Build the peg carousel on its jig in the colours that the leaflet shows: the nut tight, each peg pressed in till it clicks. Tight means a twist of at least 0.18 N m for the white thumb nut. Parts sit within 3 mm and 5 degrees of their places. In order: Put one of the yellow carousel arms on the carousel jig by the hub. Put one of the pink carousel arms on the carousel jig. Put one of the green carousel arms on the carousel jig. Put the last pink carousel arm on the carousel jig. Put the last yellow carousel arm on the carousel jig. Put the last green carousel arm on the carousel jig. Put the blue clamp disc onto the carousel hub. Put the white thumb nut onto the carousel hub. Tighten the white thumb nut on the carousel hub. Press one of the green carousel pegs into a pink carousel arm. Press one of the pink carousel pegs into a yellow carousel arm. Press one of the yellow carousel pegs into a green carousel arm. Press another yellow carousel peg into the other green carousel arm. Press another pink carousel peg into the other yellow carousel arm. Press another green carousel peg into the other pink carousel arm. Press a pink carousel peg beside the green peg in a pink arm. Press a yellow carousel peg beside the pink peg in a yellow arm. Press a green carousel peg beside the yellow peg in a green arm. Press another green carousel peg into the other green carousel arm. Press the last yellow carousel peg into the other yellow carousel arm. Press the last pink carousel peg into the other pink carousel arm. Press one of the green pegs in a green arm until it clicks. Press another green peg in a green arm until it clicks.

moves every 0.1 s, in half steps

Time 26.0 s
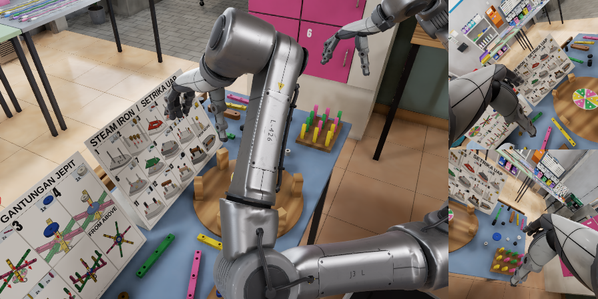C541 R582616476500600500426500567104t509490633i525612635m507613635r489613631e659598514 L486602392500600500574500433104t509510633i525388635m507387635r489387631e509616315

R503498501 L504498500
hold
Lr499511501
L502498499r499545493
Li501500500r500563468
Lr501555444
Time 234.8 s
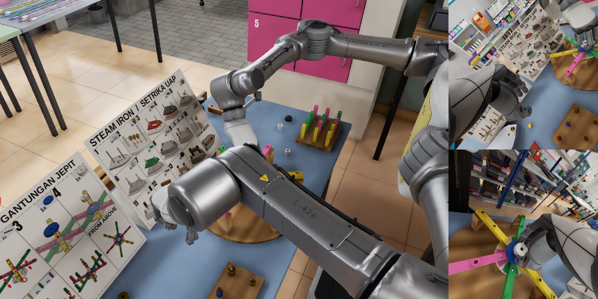C541 R512668426500600500536500407028t515527634i526572635m507570635r489544571e564610506 L477638353500600500561500421032t515473634i525425635m507425635r489456571e565591285

Rt501503500i500496500m500495500
Rt500499500i500496500m500495500
R503498501500506500500i500496500m500500499
R503498501500518500500t500503500i499500500m500498499
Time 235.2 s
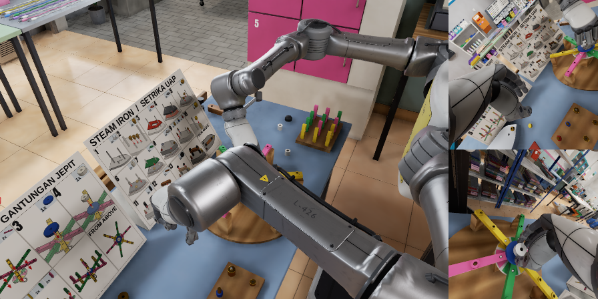C541 R512668426500600500532500405026t515526634i526569635m507568635r489544571e564610507 L477638353500600500561500421032t515473634i525425635m507425635r489456571e565591285

R503498503500534500500t501508499i499498499m500496498r500500498
R503498501500550500500t501513497i499496498m500494498r500500497
R503498501501558502500t501513497i499494498m499493497r500500497e519456534
R503496501501558502500t501513497i499494499m499493498r500500497e519442527
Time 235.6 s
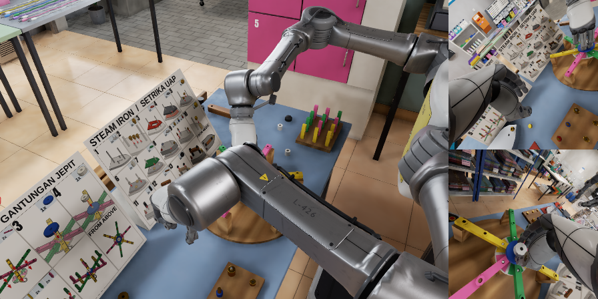C541 R512668426500600501495501400023t515529634i526569635m507567635r489544568e568604514 L477638353500600500561500421032t515473634i525425635m507425635r489456571e565591285

R503496501499560503500t501512498r500500497e518434517 Le494498502
R503498501499560503500t500512497r500500497e517422501
R503498501499560503500t500512497r500500497
R503498501498560501500t500512497r500501497
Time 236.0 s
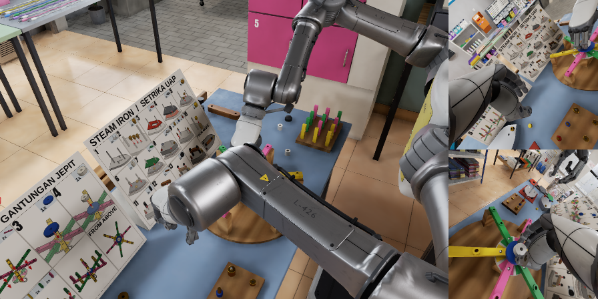C541 R512668426500600501451501413023t515528634i525568635m506567635r489544565e572586514 L477638353500600500561500421032t515473634i525425635m507425635r489456571e565591285

R503498503500560500500t500513497r500501497
R505500503500560500500t500513497r500501497
R503498501499560503500t500513497r500501498
R503498501499560503500t500513497
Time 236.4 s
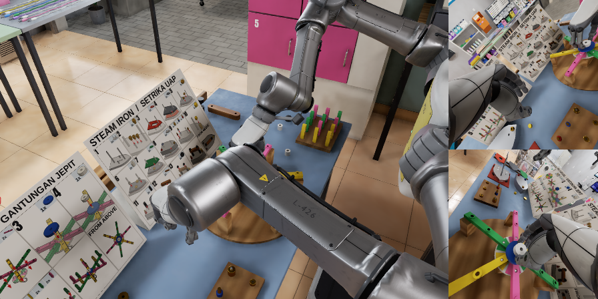C541 R512668427500600501418501443023t515529634i525568635m506567635r489545561e573585515 L477638353500600500561500421032t515473634i525425635m507425635r489456571e565591285

R502498499499560503500t500513497r500502499
R500500500500558500500t500512497
R500500500500558500500t499513497e482504464
R502498499500560500500t499513497e482496455
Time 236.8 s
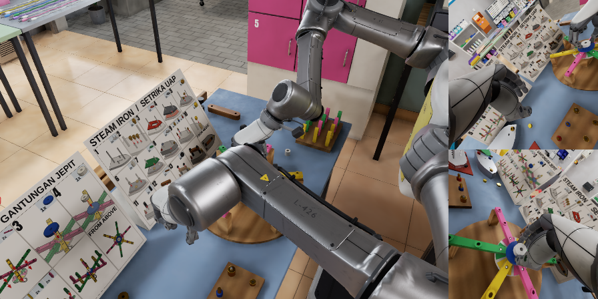C541 R512668426500600500401500484023t515528634i525568635m506566635r489547560e570589511 L477638353500600500561500421032t515473634i525425635m507425635r489456571e565591285

R503498501502560499500t499513497e482496449
R503498501502560499500t499513497e481496445
R503498501503560501500t499513497e482496443
R503498501503560501500t499513497e483496440
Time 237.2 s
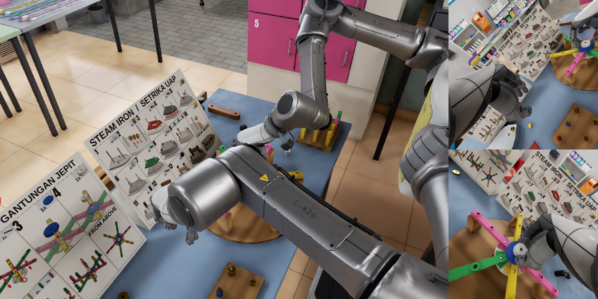C541 R512668427500600500404500530023t515528634i525568635m506566635r489547560e566588501 L477638353500600500561500421032t515473634i525425635m507425635r489456571e565591285

R504500501502560499500t499513497e485500440
R503498501502560499500t499513497e485502440
R503498503502560499500t499513497e486504442
R503500503502560499500t499513497e488508443
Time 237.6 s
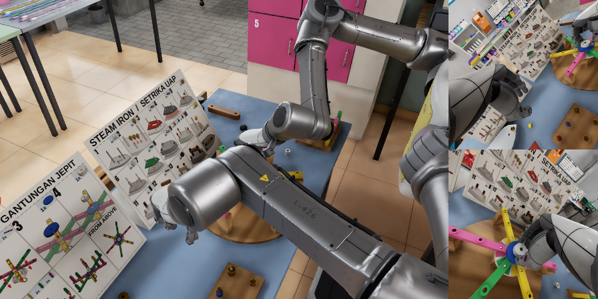C541 R512668427500600500427500569023t515528634i525568635m506566635r489547560e563588490 L477638353500600500561500421032t515473634i525425635m507425635r489456571e565591285

R504500501502560499500t498513497e489512445
R504500501501560497500t498513497e491514446
R503500503501554497500t498514497e493512452
R504500501502542499500t498514497e496504459
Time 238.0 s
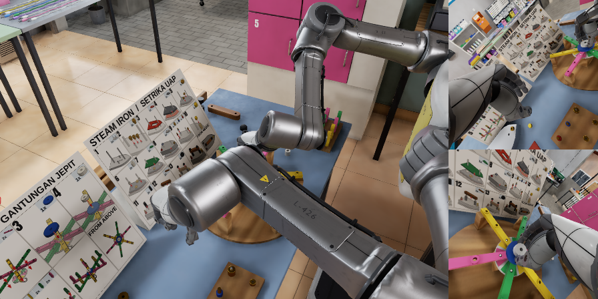C541 R512668427500600500462500592023t515528634i525568635m506566635r489547560e561590479 L477638353500600500561500421032t515473634i525425635m507425635r489456571e565591285

R504500501500526500500t498514496e499494469
Rt498514497
Rt498514497
Rt498514497
Rt498514496
Rt499507498i500498499m500498499
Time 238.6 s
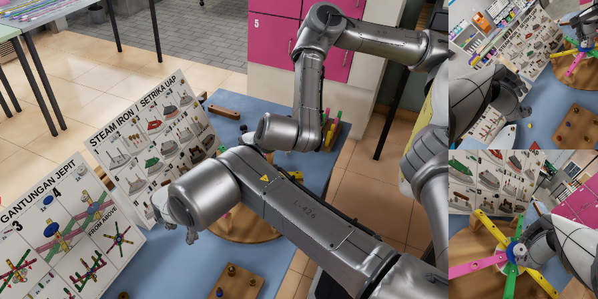C541 R513668427500600500469500595023t515528634i525568635m506566635r489547560e561589476 L477638353500600500561500421032t515473634i525425635m507425635r489456571e565591285

Rt500501500i500499500m500499500
Rt500499500i500501500m500501500
hold
Rt500499500i500502500m500502500
Ri500502500m500502500
Rt499496500i500505500m500505500
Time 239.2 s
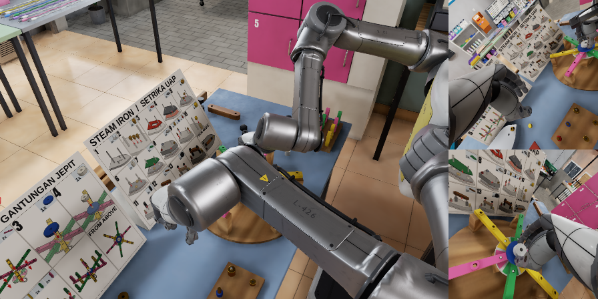C541 R513668427500600500469500595027t514525634i525570635m506568635r489547560e561589476 L477638353500600500561500421032t515473634i525425635m507425635r489456571e565591285

Rt499493500i500509500m500511500r500498505
Ri500510500m500512500r500497507
Rt500497500r500497507
Rt500501500r500499506
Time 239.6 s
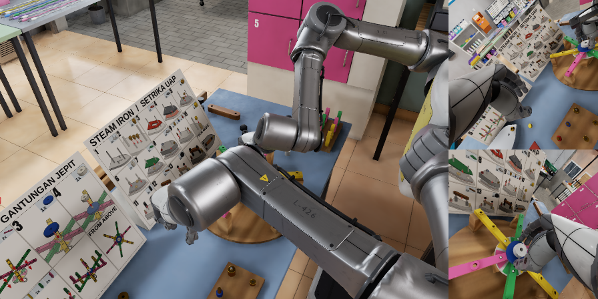C541 R513668427500600500469500595045t513519634i525580635m506580635r489544567e561589476 L477638353500600500561500421032t515473634i525425635m507425635r489456571e565591285

hold
R503498501500492500500r500500503
R503498501500474500500
R501498502500452500500
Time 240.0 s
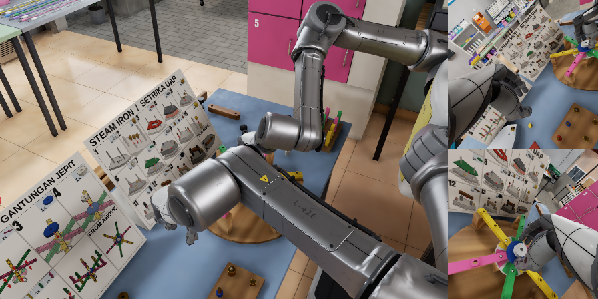C541 R513668427500600500460500592044t514520634i525581635m506581635r489544571e562589478 L477638353500600500561500421032t515473634i525425635m507425635r489456571e565591285

R501498502500432500500
R501498502500422500500e510488560
R503498501498418501500e515490567
R502498499498416501500e517498574
